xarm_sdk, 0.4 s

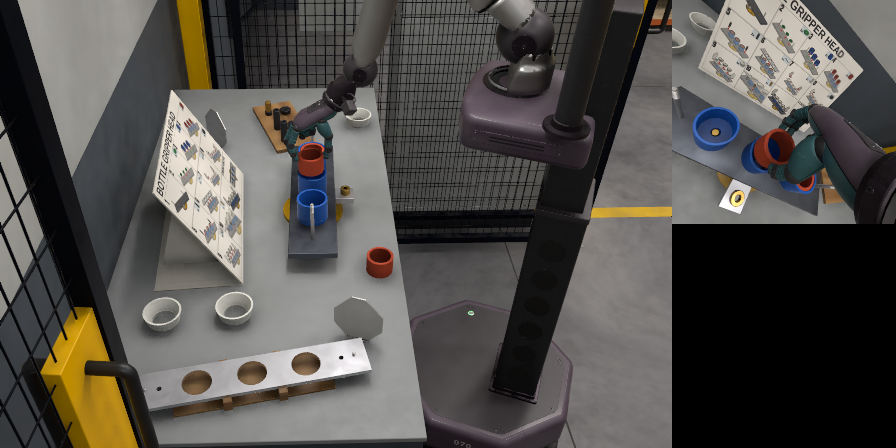R 485 142 171, 0 1 -100, 92 38 0, 53, tips 15 11 124, 24 80 125, 6 78 126, -10 43 56, -22 42 51. Base. Camera -37 1345 1033, 27 -72 -63, -93 -36 0
arm.set_servo_cartesian([484.7, 142.3, 170.6, 180.0, -0.3, 112.5])
arm.set_gripper_position(469)
arm.move_thumb(14.7, 11.1, 124.2)
arm.move_index(24.1, 79.8, 125.4)
arm.move_middle(6.2, 78.4, 125.7)
arm.move_ring(-9.8, 42.8, 55.6)
arm.move_little(-21.6, 41.7, 50.7)
base.move(0.0, 0.0, 0.0)

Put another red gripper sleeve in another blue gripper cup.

arm.set_servo_cartesian([484.0, 138.9, 163.0, 180.0, -0.3, 112.5])
arm.set_gripper_position(338)
arm.move_thumb(15.1, 27.2, 122.6)
arm.move_index(23.5, 72.7, 125.1)
arm.move_middle(6.1, 70.2, 124.1)
arm.move_ring(-10.0, 42.2, 55.7)
arm.move_little(-21.3, 41.7, 50.7)
base.move(-0.1, 0.1, 0.0)
